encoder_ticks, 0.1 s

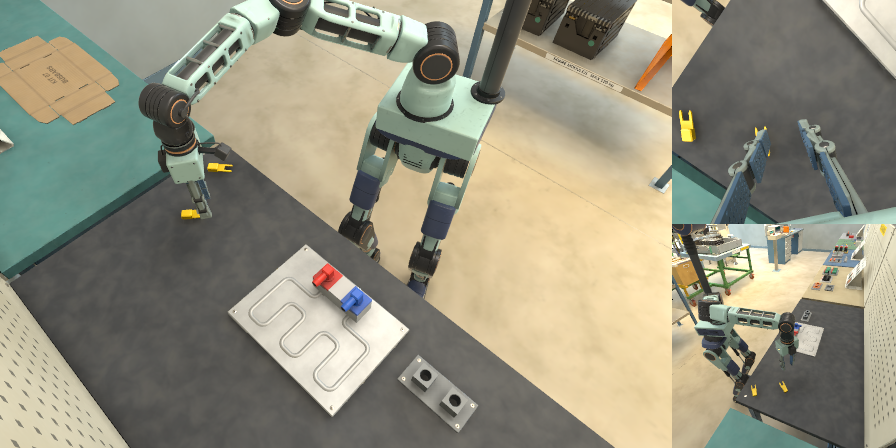R joints 66 69 74 68 116 -85 -132, 546 -335 121, 0 1 -100, 76 65 0, 44. Torso joints 405. Base. Camera 980 229 955, -51 -26 -82, -46 89 0
2797,2831,2894,2824,3369,1085,542,44,405,0,0,2048

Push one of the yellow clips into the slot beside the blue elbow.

2795,2863,2870,2744,3354,1091,511,44,404,0,0,2048
